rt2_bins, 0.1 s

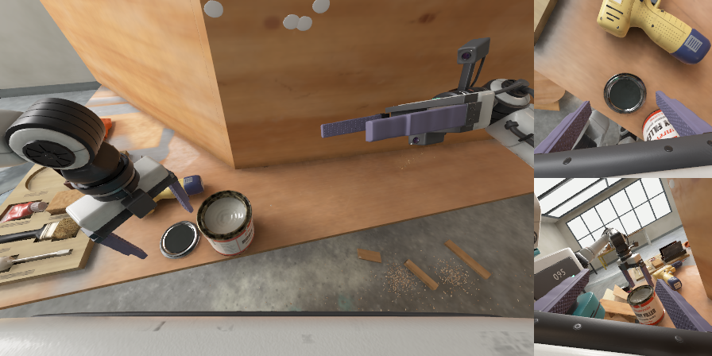R 377 -125 1193, -21 98 -5, 79 14 -59, 118. L 307 228 981, 0 0 -100, 84 -55 0, 116. Base. Head 0 51. Camera 146 0 1364, 62 0 -78, 0 -100 0

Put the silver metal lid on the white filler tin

0 128 128 128 128 128 128 20 128 127 119 128 128 128 25 128 128 128 128 128
